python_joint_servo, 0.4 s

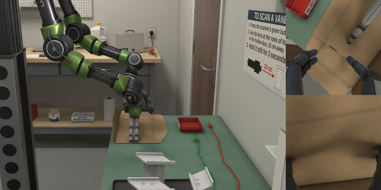R joints 11 6 61 42 -73 73, 463 -222 817, 1 -1 -100, -16 -99 1, 126, tips 0 -104 126, 12 103 128, -12 103 128. L joints -26 15 60 31 -83 34, 496 -52 877, 33 -21 -92, -90 -38 -23, 74, tips 0 42 146, 12 -48 147, -12 -48 147. Torso joints 837. Base. Camera 345 -1570 1397, 11 95 -28, 99 -11 0
right.servo_j([0.185, 0.101, 1.065, 0.732, -1.266, 1.279])
right.gripper.move(0.126)
right.move_thumb(0.000, -0.104, 0.126)
right.move_index(0.012, 0.103, 0.128)
right.move_middle(-0.012, 0.103, 0.128)
left.servo_j([-0.454, 0.260, 1.041, 0.538, -1.455, 0.597])
left.gripper.move(0.074)
left.move_thumb(0.000, 0.042, 0.146)
left.move_index(0.012, -0.048, 0.147)
left.move_middle(-0.012, -0.048, 0.147)
torso.move(0.837)
base.move(0.000, 0.000, 0.000)

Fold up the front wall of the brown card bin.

right.servo_j([0.187, 0.094, 1.079, 0.730, -1.283, 1.280])
right.move_thumb(0.000, -0.098, 0.130)
right.move_index(0.012, 0.099, 0.131)
right.move_middle(-0.012, 0.098, 0.131)
left.servo_j([-0.458, 0.301, 0.887, 0.605, -1.545, 0.634])
left.gripper.move(0.080)
left.move_thumb(0.000, 0.049, 0.146)
torso.move(0.836)
